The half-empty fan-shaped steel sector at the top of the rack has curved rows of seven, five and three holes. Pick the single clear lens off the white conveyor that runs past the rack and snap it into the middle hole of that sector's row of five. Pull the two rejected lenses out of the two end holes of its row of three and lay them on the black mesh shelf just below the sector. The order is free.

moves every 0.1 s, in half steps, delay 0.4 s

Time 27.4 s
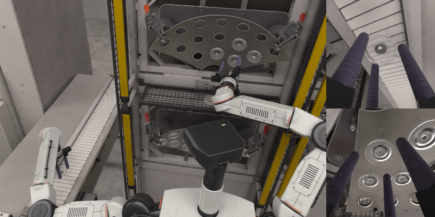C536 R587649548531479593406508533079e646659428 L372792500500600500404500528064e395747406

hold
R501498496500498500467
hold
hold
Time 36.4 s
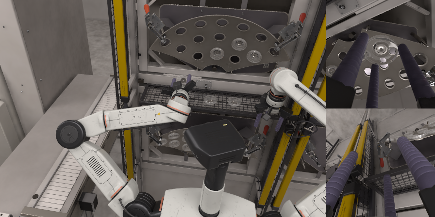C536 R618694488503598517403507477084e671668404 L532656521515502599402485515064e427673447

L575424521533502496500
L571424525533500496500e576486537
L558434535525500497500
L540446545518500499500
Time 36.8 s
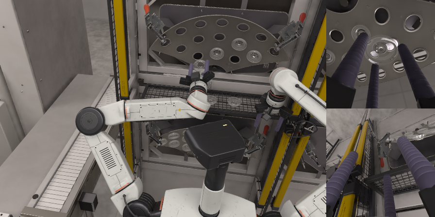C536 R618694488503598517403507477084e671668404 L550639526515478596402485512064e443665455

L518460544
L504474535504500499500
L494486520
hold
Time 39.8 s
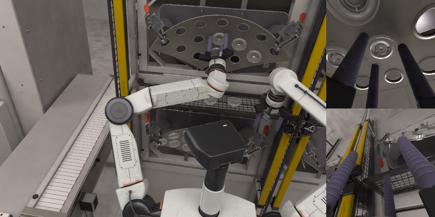C536 R617694488503598517403507477084e671667405 L566620546514458590401485509064e464662463

hold
hold
R497498497
L499498496500500500515
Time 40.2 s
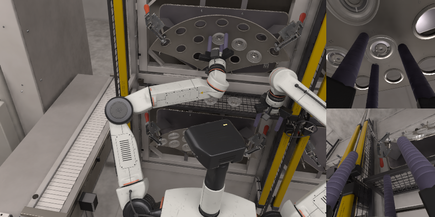C536 R618694488503598517403507477084e671667404 L566620546514459590401485509064e463662463

hold
hold
hold
L494502489e496508507
L491510472
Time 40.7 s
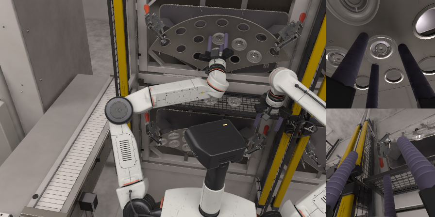C536 R617694488503598517403507477084e671667404 L566620546514459590402485509079e463661462

L489520452
L487526431
L484530422
L484532422
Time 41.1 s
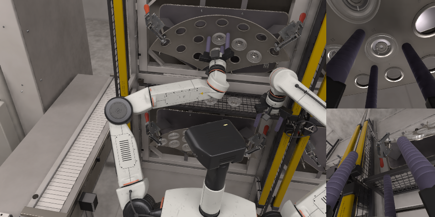C536 R618694488503598517403507477084e671667404 L566621543514459590402485509079e462662463

L487528434
L491520452499500499500e492502500
L494512472
hold
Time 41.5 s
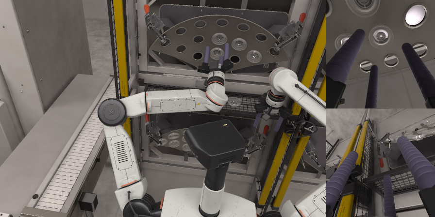C536 R617694488503598517403507477084e671667404 L563628528515458590402485509079e456661459

hold
hold
hold
hold
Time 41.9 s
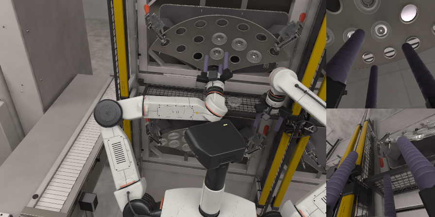C536 R618694488503598517403507477084e671667405 L562631521515459590402485509079e455662459

hold
L499498496
hold
hold
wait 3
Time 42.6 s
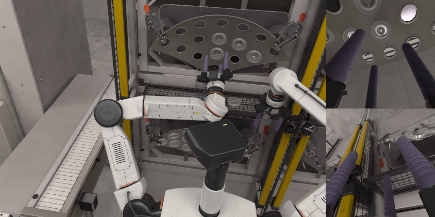C536 R617694488503598517403507477084e671667404 L562631521514459590401485509079e455661459

hold
hold
hold
hold
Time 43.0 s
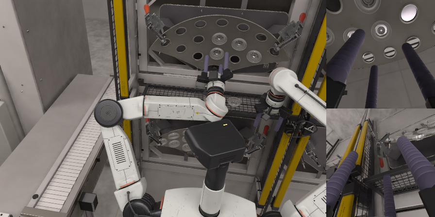C536 R618694488503598517403507477084e671667404 L563631521514459590401485509079e455661459

hold
hold
hold
hold
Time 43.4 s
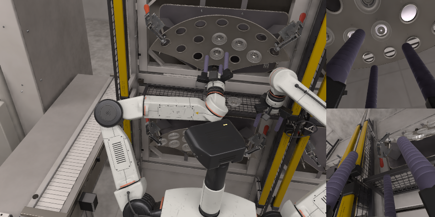C536 R618694488503598517403507477084e671667404 L563631521514459590401485509079e455661459

done
